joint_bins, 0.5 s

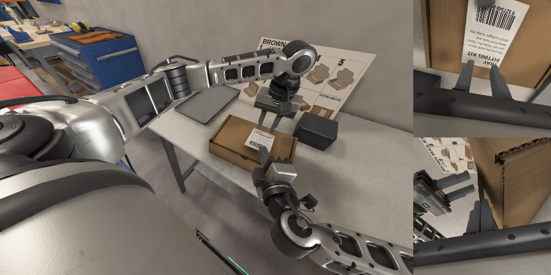R joints 60 26 -105 127 -29 -74 7, 398 54 948, 84 52 -18, -19 -2 -98, 0. L joints 79 22 -73 83 78 -102 64, 493 83 961, 0 0 -100, -10 99 0, 30. Torso joints 408. Base. Head 36 48. Camera 104 46 1280, 54 39 -74, 59 -81 0

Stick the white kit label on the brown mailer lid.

128 128 128 128 128 128 128 0 125 129 127 128 126 131 128 69 128 128 128 128 128 128
